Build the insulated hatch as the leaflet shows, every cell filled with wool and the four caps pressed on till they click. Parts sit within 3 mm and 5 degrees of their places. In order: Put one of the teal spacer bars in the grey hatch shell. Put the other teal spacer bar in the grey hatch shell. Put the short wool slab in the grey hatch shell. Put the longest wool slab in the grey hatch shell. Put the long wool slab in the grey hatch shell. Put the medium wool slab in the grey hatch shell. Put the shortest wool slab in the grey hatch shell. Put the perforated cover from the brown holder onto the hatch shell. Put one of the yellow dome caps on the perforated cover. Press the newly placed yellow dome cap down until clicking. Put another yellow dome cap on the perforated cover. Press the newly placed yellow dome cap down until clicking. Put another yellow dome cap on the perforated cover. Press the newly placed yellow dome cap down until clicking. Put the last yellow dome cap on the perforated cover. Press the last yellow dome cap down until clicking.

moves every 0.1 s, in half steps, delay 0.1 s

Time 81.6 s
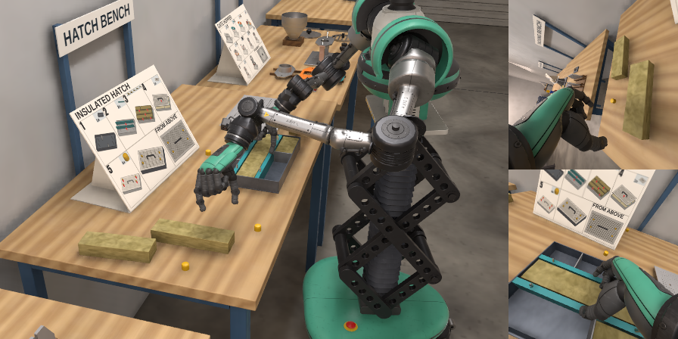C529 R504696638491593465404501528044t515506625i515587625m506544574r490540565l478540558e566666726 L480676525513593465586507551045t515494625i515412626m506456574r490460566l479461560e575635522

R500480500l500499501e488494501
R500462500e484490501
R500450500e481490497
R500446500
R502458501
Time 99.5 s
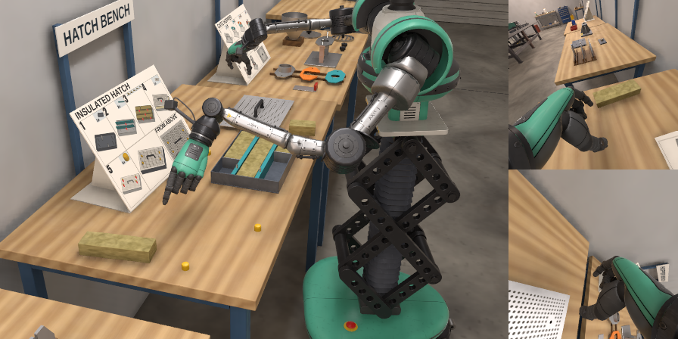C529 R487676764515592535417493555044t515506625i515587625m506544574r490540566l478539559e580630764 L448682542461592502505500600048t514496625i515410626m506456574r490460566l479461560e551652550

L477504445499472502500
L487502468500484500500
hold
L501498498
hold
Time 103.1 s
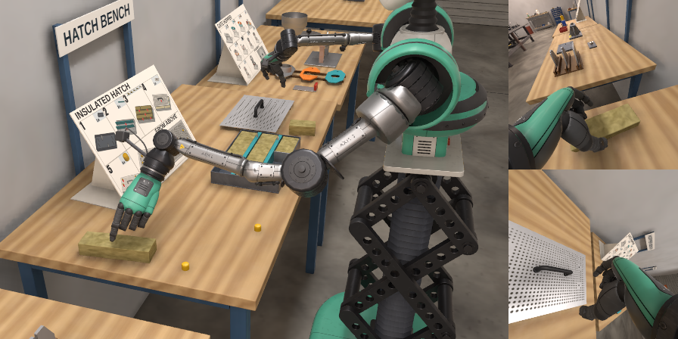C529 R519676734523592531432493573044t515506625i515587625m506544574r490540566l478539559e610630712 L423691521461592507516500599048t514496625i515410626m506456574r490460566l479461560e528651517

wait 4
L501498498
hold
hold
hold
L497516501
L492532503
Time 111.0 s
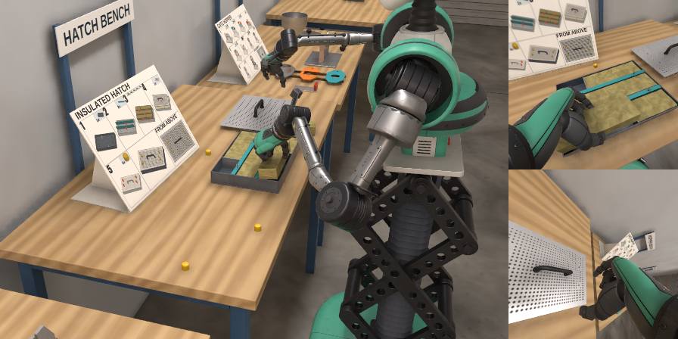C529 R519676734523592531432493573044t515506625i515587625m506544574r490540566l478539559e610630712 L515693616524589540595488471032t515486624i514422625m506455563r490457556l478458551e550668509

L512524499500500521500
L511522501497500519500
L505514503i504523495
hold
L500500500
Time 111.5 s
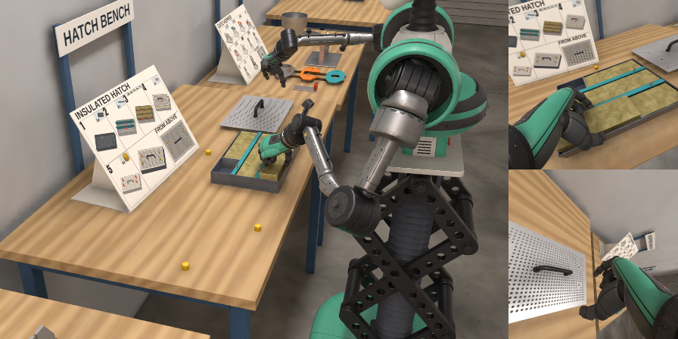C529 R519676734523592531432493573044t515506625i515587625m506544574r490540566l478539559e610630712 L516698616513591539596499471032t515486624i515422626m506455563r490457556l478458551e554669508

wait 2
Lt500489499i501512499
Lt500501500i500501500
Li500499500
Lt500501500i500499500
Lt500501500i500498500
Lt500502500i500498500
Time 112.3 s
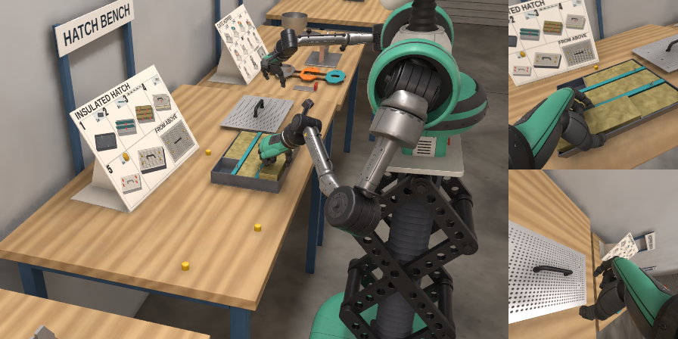C529 R519676734523592531432493573044t515506625i515587625m506544574r490540566l478539559e610630712 L516698616513591539596499471036t515489624i515419626m506455563r490457556l478458551e554669508

Lt500506500i500493500m500501504r500502504l500502502
Lm500502507r500501503l500501502
Lt500503500m500502507r500502507l501502505
Lm500500506r500500504l500500504
Lm500499504r500500504l500500502
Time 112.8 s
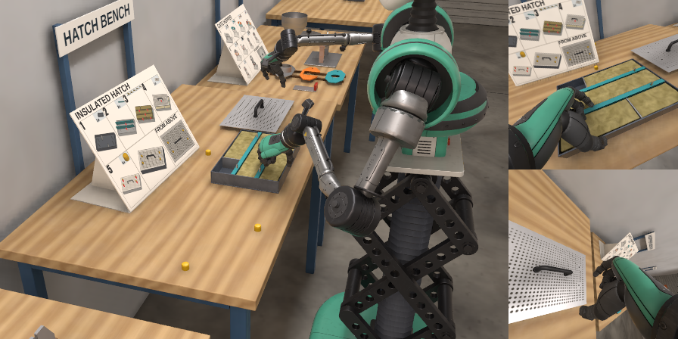C529 R519676734523592531432493573044t515506625i515587625m506544574r490540566l478539559e610630712 L516697616513591539596499471044t515494624i515413626m506457571r490459562l478460556e554669508

Lm500499503r500500502l500500502
Lr500500502
L500496500r500500502
L500494500r500501501l501500501
L500492500r500501501
L500480500l500500501
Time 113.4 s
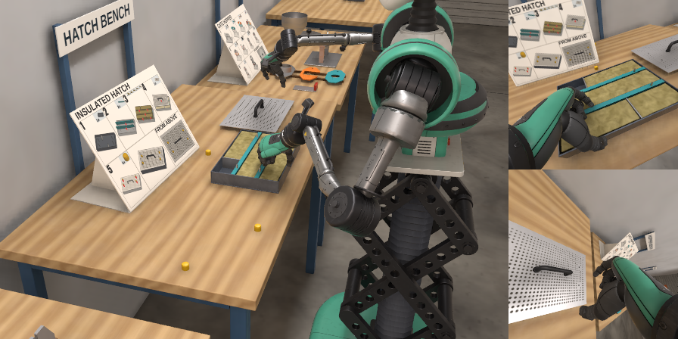C529 R519676734523592531432493573044t515506625i515587625m506544574r490540566l478539559e610630712 L516697616513591539596499471044t515494624i515413626m506456574r490459565l479460558e554669508

L500460500l500501501
L502446501
L502442501
L501456498
L499478497
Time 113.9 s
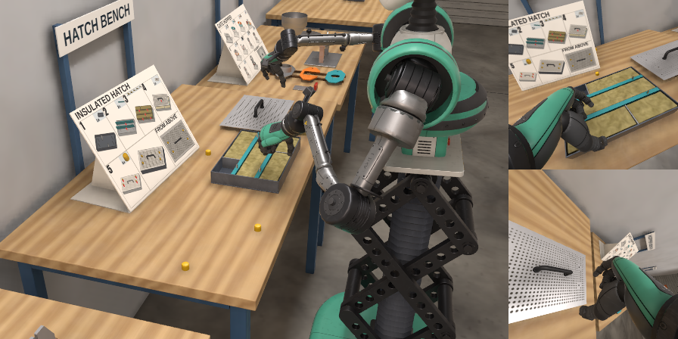C529 R519676734523592531432493573044t515506625i515587625m506544574r490540566l478539559e610630712 L516686616513591539596499471044t515494624i515413626m506456574r490460566l479461559e550668510

hold
hold
L502500501
hold
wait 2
R510500489497508505500t500497500i500503500 L489480487497498501500
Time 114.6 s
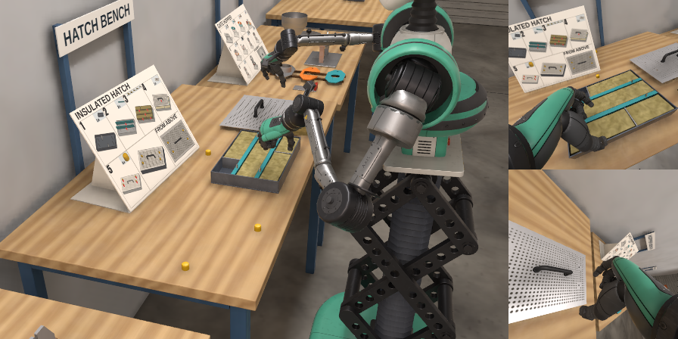C529 R519676734523592531432493573044t515506625i515587625m506544574r490540566l478539559e610630712 L517684616513591539596499471044t515494624i515413626m506456574r490460566l479461559e550668510

R520500474494516511500 L472464472493496501500e475482491
R530498464494524515500 L450466449487492502500e472472481
R534498457493528517500 L434480429483488502500e476468469
R538500454491530518500 L425488420481486501500
R539502453490530519500 L423490419481486501500
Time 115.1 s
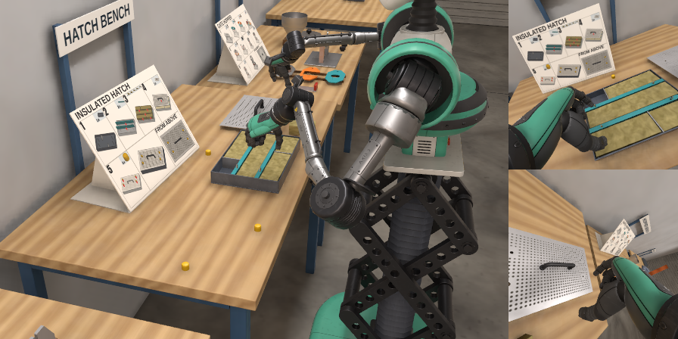C529 R526676724515596521450489586048t515503625i515590626m506544574r490540566l478539559e615628713 L503678601509595529598498479044t515494624i515413626m506456574r490460566l479461559e544662504

R538502454490530519500 L423490419480486503500
R538504454491532518500 L424490417480486503500
R538506454491532518500 L427490416481486501500
R537508456491530518500 L429492415479486500500
R537510456491530518500 L434494411478486502500
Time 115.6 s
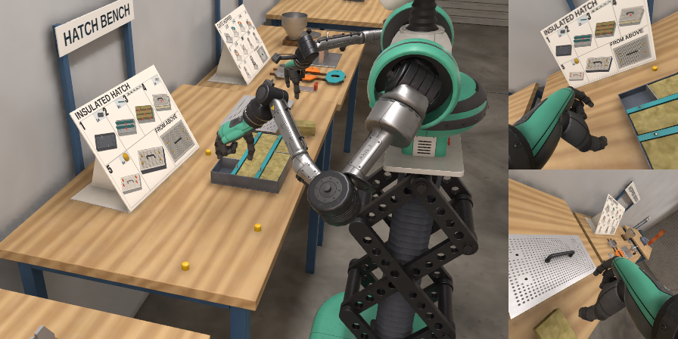C529 R535677712502599511477490597048t515503625i515590626m506544574r490540566l478539559e620624713 L484676579505599513600496492044t515494624i515413626m506456574r490460566l479461559e541654497

R536510458491532518500 L438494408478486502500e494464469
R534512457492530520500 L441494406478484502500
R534514457492530520500 L445496403478484502500
R535520460491530518500 L453500401478486504500
R531526462492528516500 L456498400478486504500
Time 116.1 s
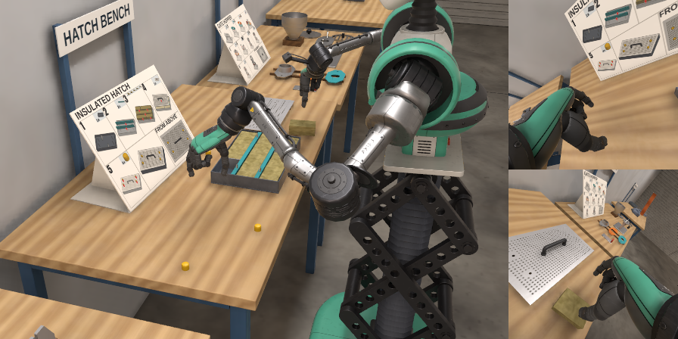C529 R544681701486599505505496600048t515503625i515590626m506544574r490540566l478539559e623622713 L469675553503600495600498505044t515494624i515413626m506456574r490460566l479461559e541646489

R522540471493520512500 L461500398478484502500
R514550482496512507500 L465502395478484502500
R506536492 L468504393478484502500
L471504392478486502500
R500500500500500500500 L474504391478486502500e512470473
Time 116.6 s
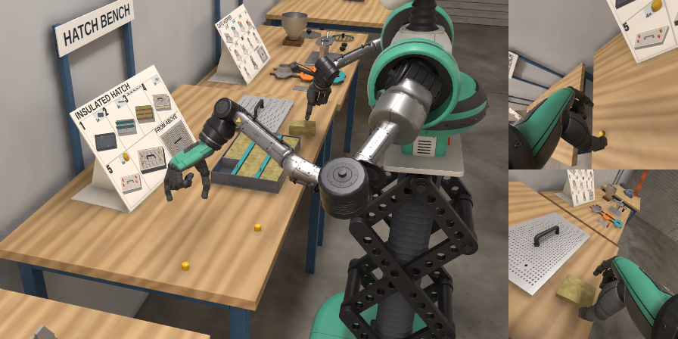C529 R547690696480598504515499599048t515503625i515590626m506544574r490540566l478539559e623626712 L460675525503597476598502519044t515494624i515413626m506456574r490460566l479461559e544639482

L476504395478484504500e510472476
L478502409480486503500
L484502428486490501500
L490500459491494500500
L497500485
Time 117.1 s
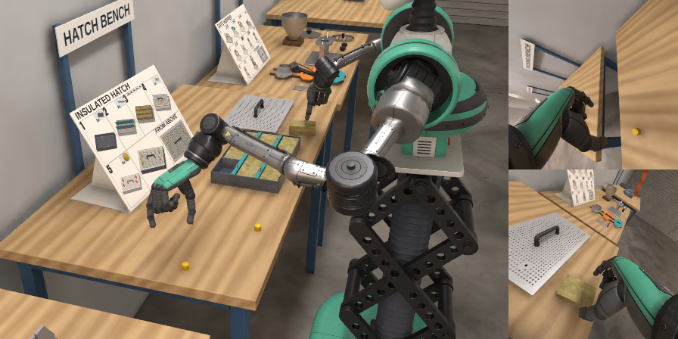C529 R547689696480598504515499599048t515503625i515590626m506544574r490540566l478539559e623626712 L455676504505593463596506528044t515494624i515413626m506456574r490460566l479461559e546635478

hold
hold
R501516503
R503534504
R501542503
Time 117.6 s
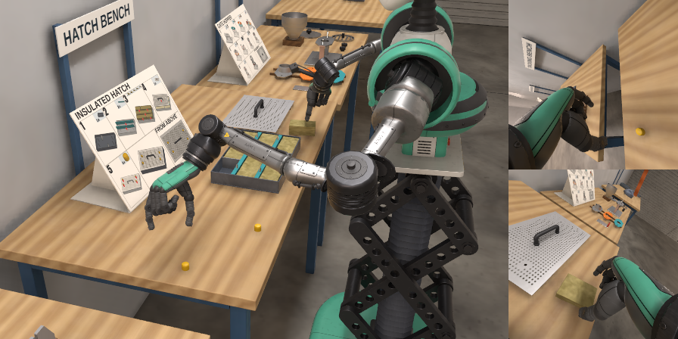C529 R547693697480598504516499599048t515503625i515590626m506544574r490540566l478539559e623627712 L455676504505593463596506529044t515494624i515413626m506456574r490460566l479461559e546635478

R499540502
R497536501
R497530501
R498518499499500502500
R500506500
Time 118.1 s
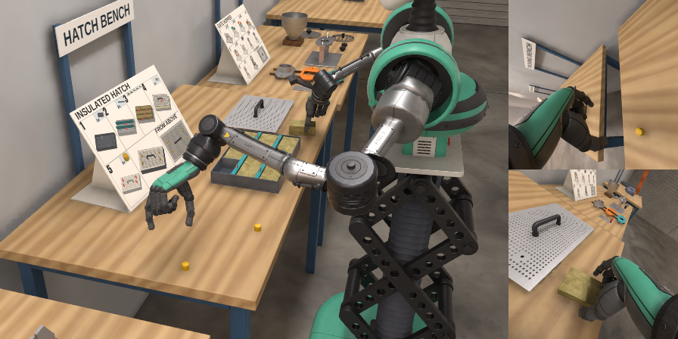C529 R546701697480598504515499599048t515503625i515590626m506544574r490540566l478539559e623632711 L455676504505593463596506529044t515494624i515413626m506456574r490460566l479461559e546635478

hold
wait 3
Rt500503500i500495500
Rt500509500i500490500
Rt500510500i500489500
Rt500509500i500490500
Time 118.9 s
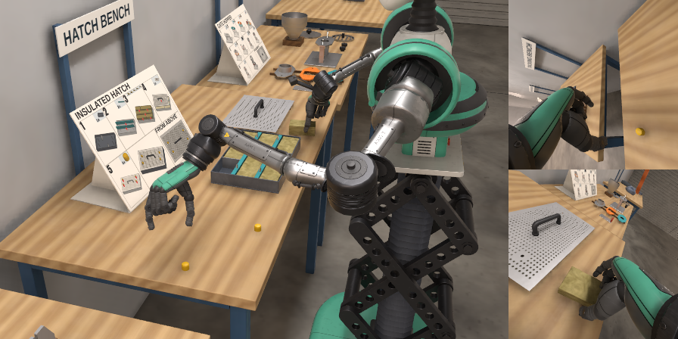C529 R546701697480598503515500599039t515509625i515583626m506544574r490540566l478539559e623632711 L455676504505593463596506529044t515494624i515413626m506456574r490460566l479461559e546635479

Rt500508500i500495500
Rt501501499i501496499
Rt501509499i502488498m500500498r500500498l501500498
Rt501518497i502480496m500500497r500500497
R500492500t501521497i502480496m500500497r500500497l501501497
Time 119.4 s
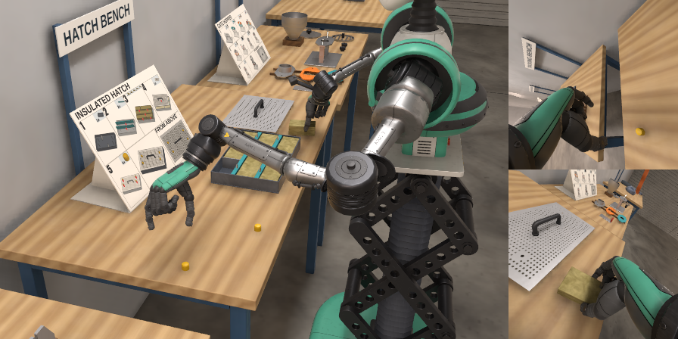C529 R546701697480598503515500599033t515512624i515577625m506544572r490540564l479539558e623632711 L455676504505593463596506529044t515494624i515413626m506456574r490460566l479461559e546635479

R500478500t501523496i502478496m500500497r500500497
R500456500m500500497r500500497l500500498
R500434500m500500497r500500497l500500498
R503428499m500500497r500500497l500500498
R503432499
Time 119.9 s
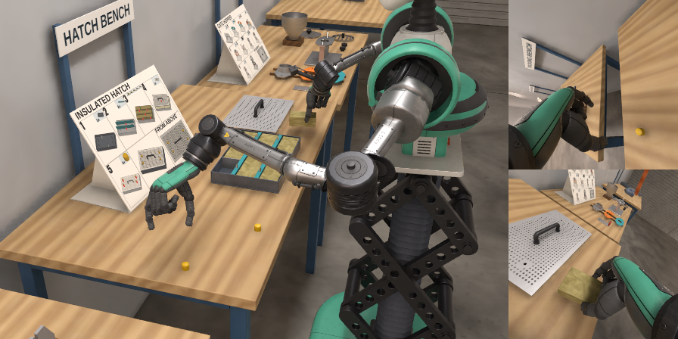C529 R546689697480598504515500599032t515513624i515577625m506544567r490540560l479540554e624625713 L455676504505593463596507529044t515494624i515413626m506456574r490460566l479461559e546635479

R500452500m500500497r500501497l500501498
R500476500
Rm500501497l500501498
Rr499501499
hold
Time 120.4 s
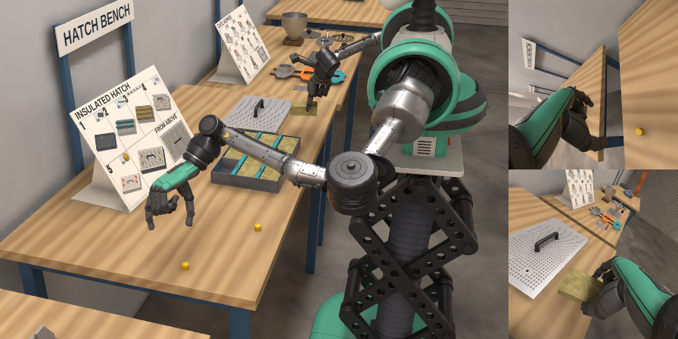C529 R547683697480598503516500599033t515513624i515577625m506545563r490542557l478541551e624621713 L455676504505593463596506529044t515494624i515413626m506456574r490460566l479461559e546635479

hold
R474496484500490500500r500502499l500501500e484530496
R448492466500478500500e468564488
R423490448500468500500e449582480
R412490440500464500500e436578475
R406490434500460500500
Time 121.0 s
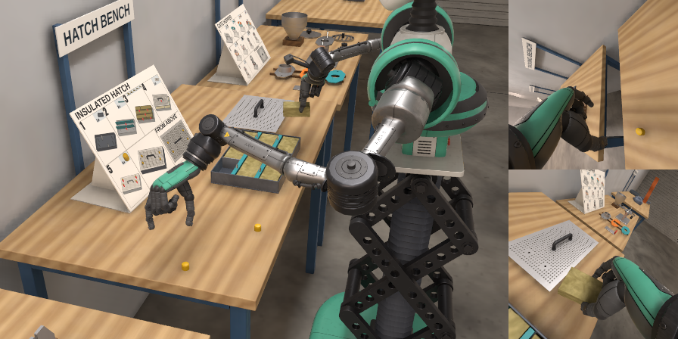C529 R535681689480598500499500600033t515513624i515577625m506545563r490543556l478542551e614636710 L455676504505593462596507529044t515494624i515413626m506456574r490460566l479461559e546635479

R407488433501460503500
R408488434501460503500
R410490435501460503500
R414492432501458503500
R422494429501458503500
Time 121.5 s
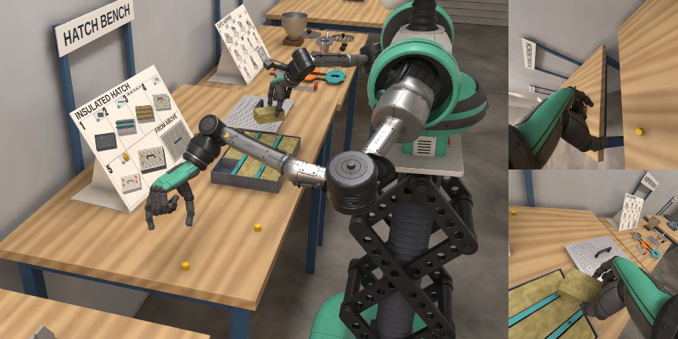C529 R511679672481598494464499593033t515513624i515577625m506545563r490543556l478542551e595647701 L455676504505593462596507529044t515494624i515413626m506456574r490460566l479461559e546635479

R432496428503460504500e446510474
R442500426503460504500e450506476
R449502426504460505500e457506475
R454504424505460503500e460506472
R460506422507462504500e462504473
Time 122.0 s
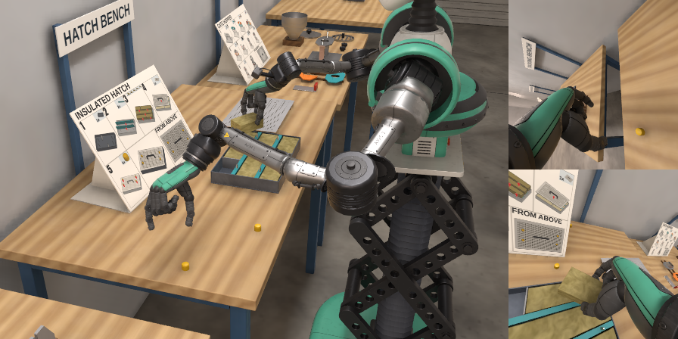C529 R495679653483598491433496574033t515513624i515577625m506545563r490543556l478542551e582650694 L455676504505593463596506528044t515494624i515413626m506456574r490460566l479461559e546635479

R464508422506462506500
R467510421506460506500
R470508421506460506500
R472508420508462506500
R473512422506462506500
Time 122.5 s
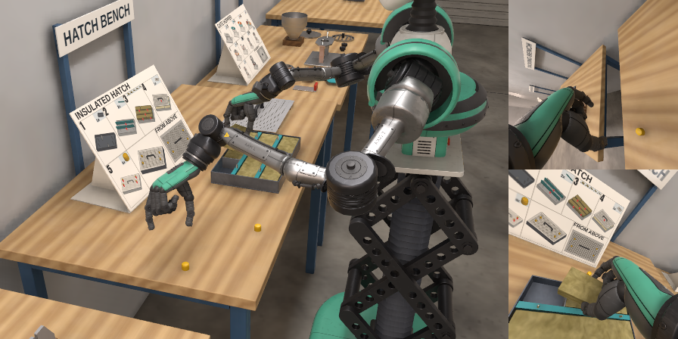C529 R486680632483598491412489546033t515513624i515577625m506545563r490543556l478542551e573651686 L455676504505593463596506529044t515494624i515413626m506456574r490460566l479461559e546635479

R477522436505468503500e478500477
R483528455504478502500e486500484
R492520476501488503500
hold
hold
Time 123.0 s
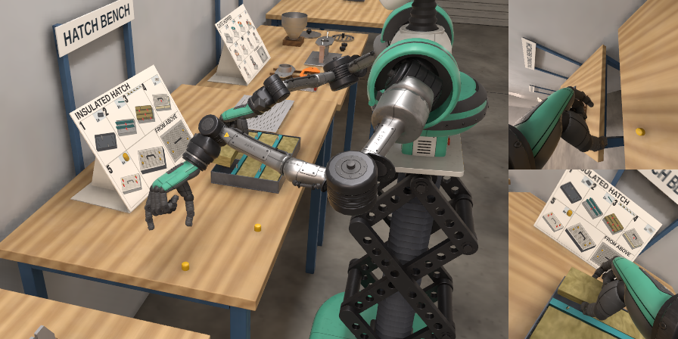C529 R481685620482598492405485527033t515513624i515577625m506545563r490543556l478542551e570651682 L455676504505593463596506529044t515494624i515413626m506456574r490460566l479461559e546635479

R502500501
hold
hold
R501506503
R502514505
R500518504
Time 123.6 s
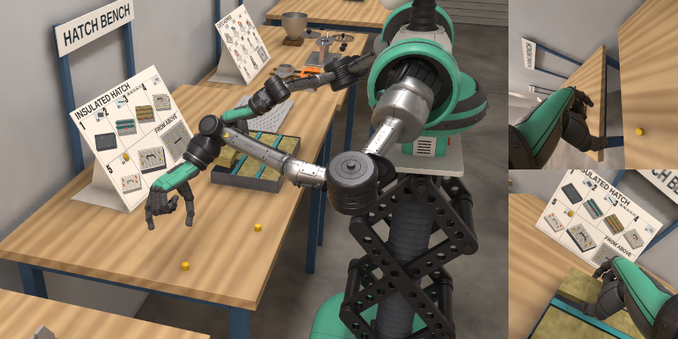C529 R481686620482598492405485527033t515513624i515577625m506545563r490543556l478542551e570652682 L455676504505593463596506529044t515494624i515413626m506456574r490460566l479461559e546635479

R499518502
R500516500
R500514500
R502508496
R504504493499500497500
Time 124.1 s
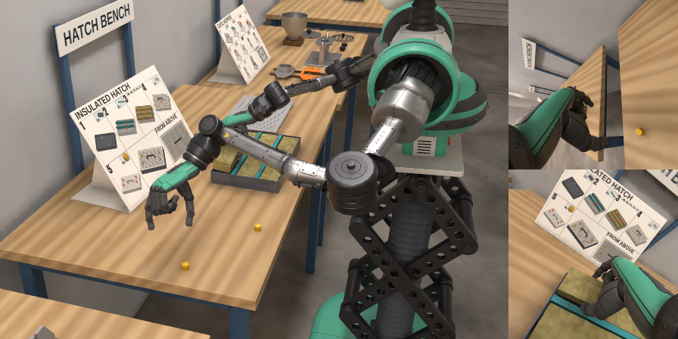C529 R481691621482598492405485527033t515513624i515577625m506545563r490543556l478542551e571653682 L455676504505593463596506529044t515494624i515413626m506456574r490460566l479461559e546635479

R502510496494502490500
R494518503489502483500
R493526510483500484500
R494526511481500490500
R498518508
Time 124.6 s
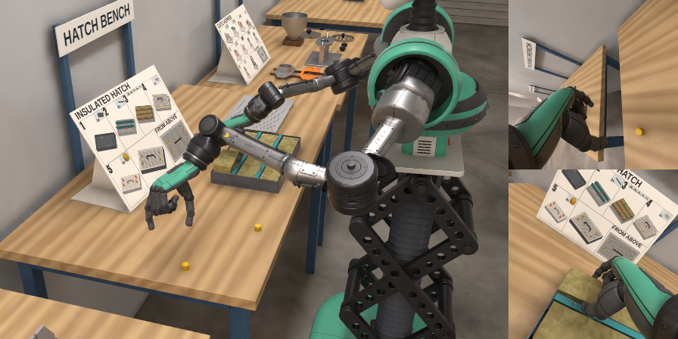C529 R481695620492598483404497528033t515513624i515577625m506545563r490543556l478542551e572654681 L455676504505593463596506529044t515494624i515413626m506456574r490460566l479461559e546635479

hold
hold
hold
hold
hold
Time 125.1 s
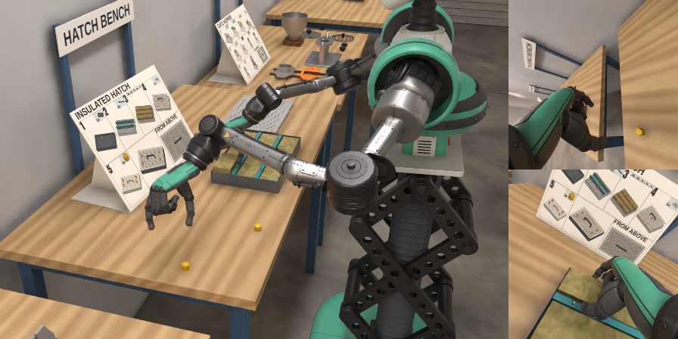C529 R481696621493598480404499528033t515513624i515577625m506545563r490543556l478542551e572654681 L455676504505593463596506529044t515494624i515413626m506456574r490460566l479461559e546635479

Rt501511499i501488498
Rt501500500i500499500
Rt500499500i500501500
Rt500499500i500502500
Rt499499500i500502500
Rt500498500i500502500
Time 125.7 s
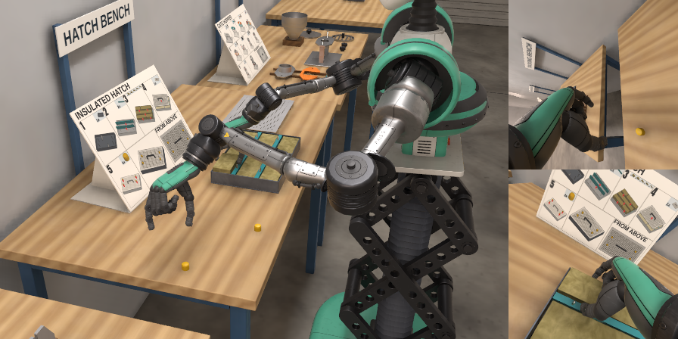C529 R481696621493598480404499528037t515511624i515580625m506545563r490543556l478542551e572654681 L455676504505593463596506529044t515494624i515413626m506456574r490460566l479461559e546635479

Rt500494500i500507500m500499504r500498503l501498502
Rt500496500m500498507r500499503l500499503
Rm500498507r500498506l501498505
Rm500500506r500499504l500499504
Rm500501504
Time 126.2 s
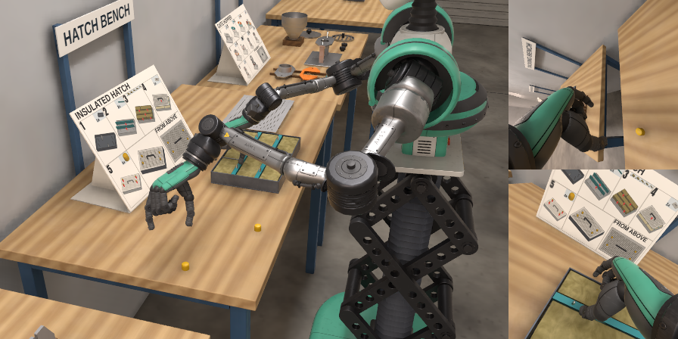C529 R481696621493598480404499528044t515506624i515587625m506543571r490541562l478540556e572654681 L455676504505593463596506529044t515494624i515413626m506456574r490460566l479461559e546635479

Rm500501503r500500502l500500502
R500498500r500500502
R500496500r500500502l501500502
R500494500r500500502
R500492500
R502482501r500499501l500499501
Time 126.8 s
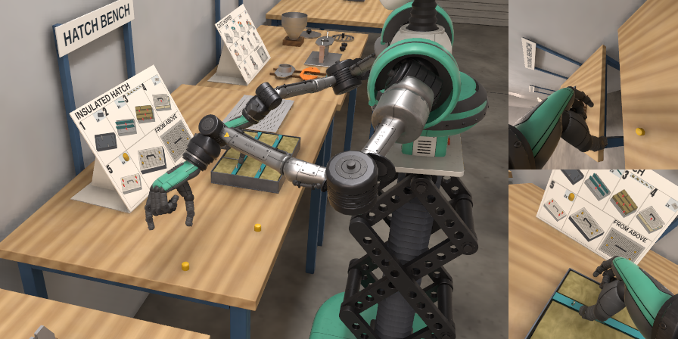C529 R481696621493598480404499528044t515506624i515587625m506544574r490541565l479540559e572654681 L455676504505593463596506529044t515494624i515413626m506456574r490460566l479461559e546635479

R502464501
R500452500e486480509
R500448500
R500458500499500497500
hold
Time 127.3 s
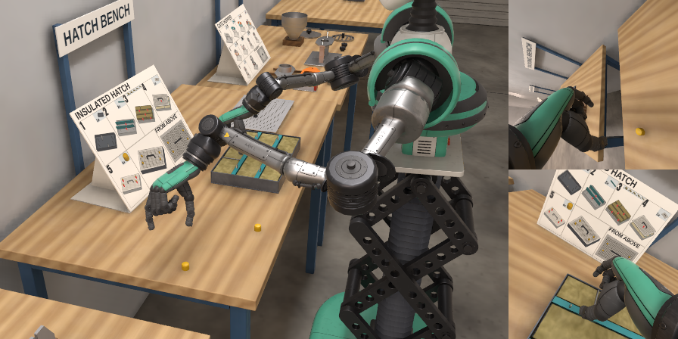C529 R481686621493598480404499528044t515506624i515587625m506544574r490540566l478539560e569650683 L455676504505593463596506529044t515494624i515413626m506456574r490460566l479461559e546635479

R500494500
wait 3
Ri501501500m500500501
Rt500496501i502506501m500501512r500500503l501500501
Rt500489500i504509501m499510532r499502527l501498514
Rt500485499i505514499m498539546r497528551l499510538
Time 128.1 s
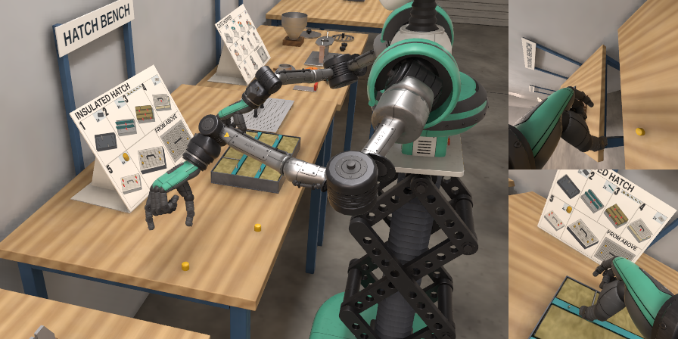C529 R481684621494598479404500528049t515503625i516592626m506543583r490539569l479538561e569650683 L455676504505593463596506529044t515494624i515413626m506456574r490460566l479461559e546635479

Rt500487498m498559535r497554549l493542545
Ri502508498m499549515r499561524l492562526
Rr500532505l495548504
Rm500508500r500515498l499525493
Rm500503500r500507499l500510495
